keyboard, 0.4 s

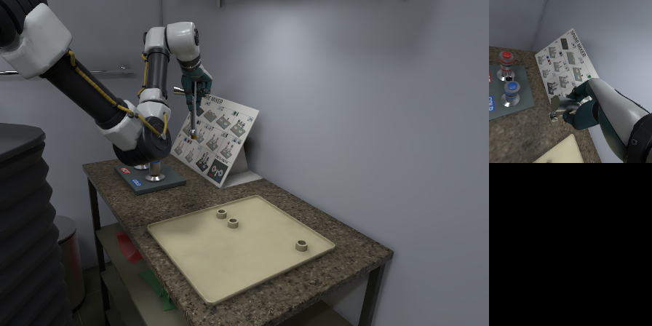R -148 215 1037, 0 100 0, 21 0 98, 10, tips 14 33 124, 25 56 126, 5 58 125, -10 43 56, -22 42 51. Base. Camera 512, 2 36 93, 100 -5 0

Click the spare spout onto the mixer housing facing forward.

> x10 B 0 0 12.3
